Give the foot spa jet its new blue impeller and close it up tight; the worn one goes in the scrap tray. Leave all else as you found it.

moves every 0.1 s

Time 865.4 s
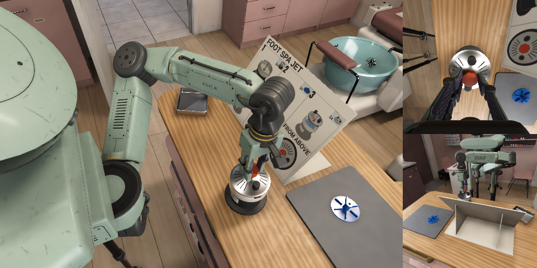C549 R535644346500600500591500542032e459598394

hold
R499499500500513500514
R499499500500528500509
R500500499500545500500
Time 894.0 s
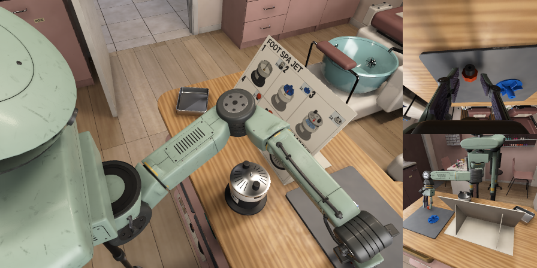C549 R597671300537592513467500594046e523614367

R503502501494500519500
R503502501494500519500
R503502501494500519500e512508486
R503502501494500519500
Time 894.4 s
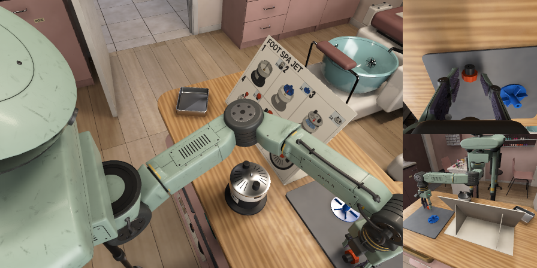C549 R598671301511599504468500595046e527618363

R502502500494500518500
R502503500494500519500
R502503501494500519500
R501504501494500518500
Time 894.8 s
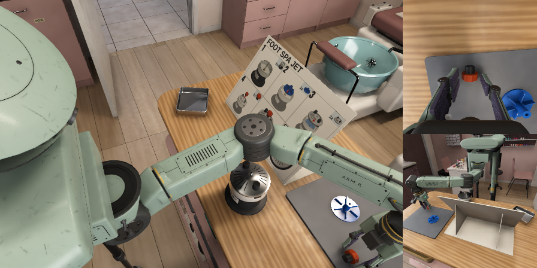C549 R599673301484598494468500595046e533623355

R501503501495500515500
R501502500497500511500
hold
R500501500500500502500
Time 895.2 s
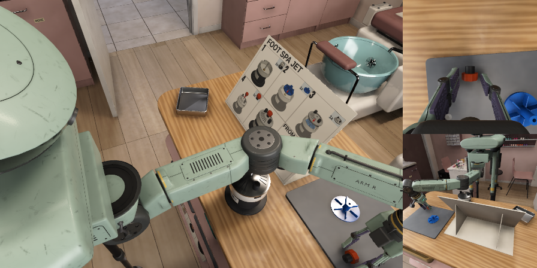C549 R599673301471595490468500595046e537627348

hold
hold
hold
R500500500500500500481
hold
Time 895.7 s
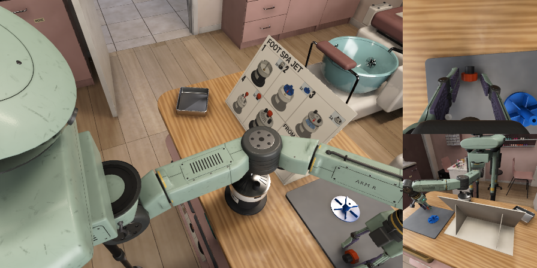C549 R599673301471595490468500595043e537627348

hold
hold
hold
hold
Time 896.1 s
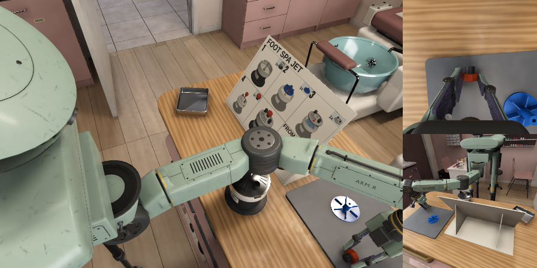C549 R599673301471595490468500595032e537627348

R500500500500500500493
R500500500500500500504
R500499500501500498500e496493504
R500497499502500494500e495492509
